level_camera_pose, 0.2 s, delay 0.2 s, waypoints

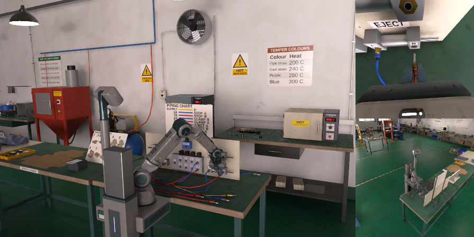R 282 731 2040, 23 87 44, 89 0 -46, 13. Base. Camera 1625, 0 16 99, 100 3 0
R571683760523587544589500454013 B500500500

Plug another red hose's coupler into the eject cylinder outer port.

R571683761523586545589500454000
